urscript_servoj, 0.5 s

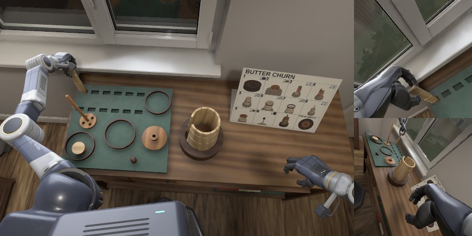R joints 90 96 -94 100 125 -61 -55, 404 -339 353, 0 0 -100, 57 82 0, 32, tips 15 23 124, 24 70 126, 6 70 125, -10 40 66, -22 38 59. L joints 66 75 -93 30 100 -41 -25, 544 658 203, 0 0 -100, -95 -32 0, 31, tips 15 -24 125, 23 -70 126, 7 -70 125, -10 -41 66, -21 -39 60. Torso joints 736. Base. Camera 123 -34 1195, 36 14 -92, 38 -93 0
servoj([1.5790, 1.6791, -1.6453, 1.7462, 2.1824, -1.0606, -0.9607]) # right
rq_move(171) # right
set_thumb([0.015, 0.023, 0.124]) # right
set_index([0.024, 0.070, 0.126]) # right
set_middle([0.006, 0.070, 0.125]) # right
set_ring([-0.010, 0.040, 0.066]) # right
set_little([-0.022, 0.038, 0.059]) # right
servoj([1.1560, 1.3161, -1.6163, 0.5275, 1.7442, -0.7164, -0.4343]) # left
rq_move(171) # left
set_thumb([0.015, -0.024, 0.125]) # left
set_index([0.023, -0.070, 0.126]) # left
set_middle([0.007, -0.070, 0.125]) # left
set_ring([-0.010, -0.041, 0.066]) # left
set_little([-0.021, -0.039, 0.060]) # left
set_torso([0.736])
set_base([0.000, 0.000, 0.0000])

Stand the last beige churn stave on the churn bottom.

set_index([0.023, 0.071, 0.126]) # right
set_middle([0.006, 0.069, 0.125]) # right
set_little([-0.021, 0.038, 0.060]) # right
rq_move(226) # left
set_thumb([0.015, -0.035, 0.125]) # left
set_index([0.023, -0.059, 0.126]) # left
set_middle([0.007, -0.061, 0.125]) # left
set_base([0.000, 0.000, -0.0003])
